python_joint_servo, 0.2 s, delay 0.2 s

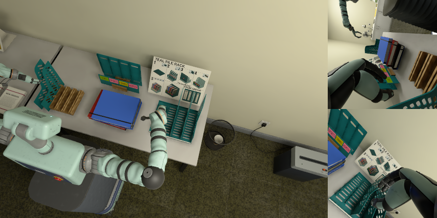R joints 38 125 -39 123 112 -46 41, 394 -421 384, 0 0 -100, 100 0 0, 27, tips 12 20 105, 18 59 105, 3 59 105. L joints 4 103 -16 101 -41 60 41, 414 403 297, 51 -13 -85, 7 99 -11, 26, tips 12 -20 104, 17 -59 105, 4 -59 106. Torso joints 300. Base. Camera -102 -534 1523, 43 8 -90, 29 -95 5
right.servo_j([0.668, 2.189, -0.678, 2.151, 1.949, -0.795, 0.709])
right.gripper.move(0.027)
right.move_thumb(0.012, 0.020, 0.105)
right.move_index(0.018, 0.059, 0.105)
right.move_middle(0.003, 0.059, 0.105)
left.servo_j([0.074, 1.794, -0.283, 1.757, -0.710, 1.039, 0.716])
left.gripper.move(0.026)
left.move_thumb(0.012, -0.020, 0.104)
left.move_index(0.017, -0.059, 0.105)
left.move_middle(0.004, -0.059, 0.106)
torso.move(0.300)
base.move(0.000, 0.000, 0.000)

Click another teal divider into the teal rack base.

right.servo_j([0.667, 2.187, -0.676, 2.149, 1.949, -0.797, 0.711])
right.move_thumb(0.012, 0.019, 0.105)
right.move_index(0.018, 0.059, 0.106)
right.move_middle(0.004, 0.059, 0.106)
left.servo_j([0.176, 1.656, -0.385, 1.693, -0.849, 1.041, 0.749])
left.gripper.move(0.030)
left.move_thumb(0.012, -0.018, 0.104)
left.move_index(0.017, -0.061, 0.105)
left.move_middle(0.004, -0.061, 0.106)
